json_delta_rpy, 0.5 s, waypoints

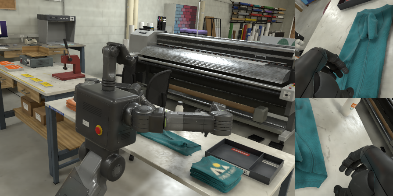R 551 -250 113, 0 1 -100, 69 72 1, 29, tips 15 25 124, 21 69 125, 4 69 125, -13 69 121, -27 71 109. L 441 98 113, 0 0 -100, -70 71 0, 29, tips 15 -25 124, 21 -69 125, 4 -69 125, -13 -69 122, -28 -71 109. Base. Camera -757 -922 778, 72 63 -31, 67 -74 6

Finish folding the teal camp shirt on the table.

{"right": {"position": {"x": 3.4, "y": 33.4, "z": -26.7}, "rotation": {"roll": 0.1, "pitch": 0.0, "yaw": 30.7}, "grip": 0.40, "thumb": {"thumb_x": 0.0, "thumb_y": -4.9, "thumb_z": 0.0}, "index": {"index_x": 0.0, "index_y": 4.9, "index_z": 0.0}, "middle": {"middle_x": 0.0, "middle_y": 4.8, "middle_z": 0.0}, "ring": {"ring_x": 0.0, "ring_y": 5.7, "ring_z": 0.0}, "little": {"little_x": 0.0, "little_y": 4.8, "little_z": 0.0}}, "left": {"position": {"x": -15.3, "y": -189.9, "z": -13.6}, "rotation": {"roll": 0.2, "pitch": 0.2, "yaw": -28.9}, "grip": 0.41, "thumb": {"thumb_x": 0.0, "thumb_y": 4.9, "thumb_z": 0.0}, "index": {"index_x": 0.0, "index_y": -4.8, "index_z": 0.0}, "middle": {"middle_x": 0.0, "middle_y": -4.8, "middle_z": 0.0}, "ring": {"ring_x": 0.0, "ring_y": -4.8, "ring_z": 0.0}, "little": {"little_x": 0.0, "little_y": -4.8, "little_z": 0.0}}}
